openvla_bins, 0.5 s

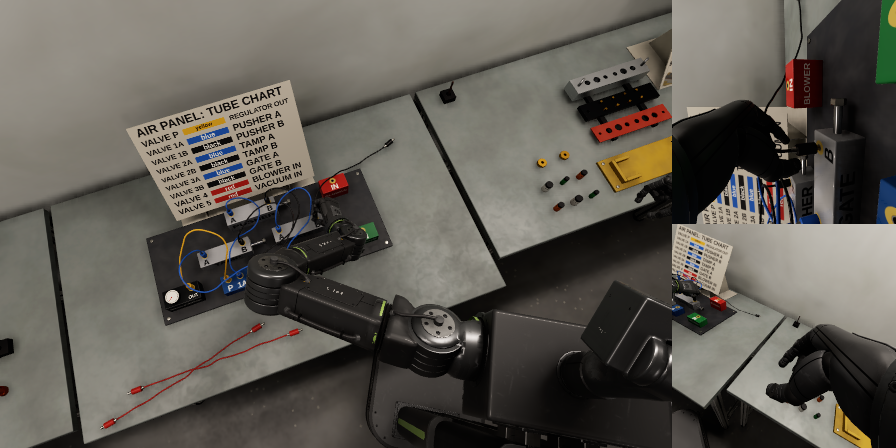R 650 -37 904, -38 48 79, -42 -85 32, 15, tips 13 20 105, 13 58 105, 6 37 62, -8 34 55, -18 33 50. L -56 -31 1215, -67 7 74, -17 95 -24, 12, tips 13 -22 104, 13 -57 105, 6 -36 63, -8 -34 55, -18 -33 50. Base. Camera 1220, -1 -35 -94

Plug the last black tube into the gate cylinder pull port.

128 128 128 128 128 128 45 128 128 128 128 128 128 128 128 128 128 128 128 128 128 128 126 127 127 128 128 128 3 128 125 128 128 132 128 128 127 128 128 128 129 128 129 129 128 128 128
